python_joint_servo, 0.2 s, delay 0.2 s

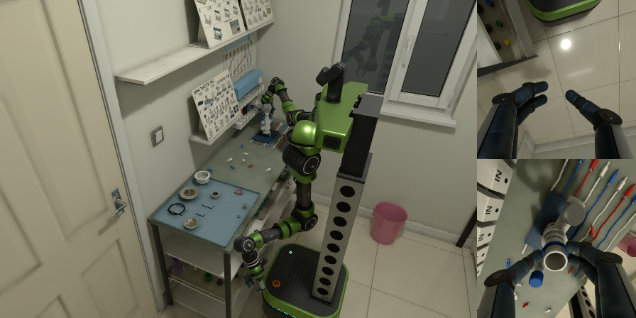R joints 47 57 58 39 -104 111, 583 -675 968, -3 -3 -100, -82 -57 4, 34, tips 0 -29 145, 12 22 146, -12 21 146. L joints 58 -17 114 -40 -103 -86, 160 477 676, 0 0 -100, -94 35 0, 26, tips 0 22 146, 12 -21 146, -12 -21 146. Torso joints 518. Base. Camera -166 1298 1980, 37 -74 -56, -89 -45 0
right.servo_j([0.826, 0.993, 1.010, 0.675, -1.821, 1.935])
right.gripper.move(0.034)
right.move_thumb(0.000, -0.029, 0.145)
right.move_index(0.012, 0.022, 0.146)
right.move_middle(-0.012, 0.021, 0.146)
left.servo_j([1.010, -0.288, 1.996, -0.706, -1.806, -1.502])
left.gripper.move(0.026)
left.move_thumb(0.000, 0.022, 0.146)
left.move_index(0.012, -0.021, 0.146)
left.move_middle(-0.012, -0.021, 0.146)
torso.move(0.518)
base.move(0.000, 0.000, 0.000)

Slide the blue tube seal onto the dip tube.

right.servo_j([0.826, 0.980, 1.001, 0.671, -1.803, 1.920])
right.gripper.move(0.019)
right.move_thumb(0.000, -0.024, 0.144)
right.move_index(0.012, 0.020, 0.146)
right.move_middle(-0.012, 0.016, 0.145)
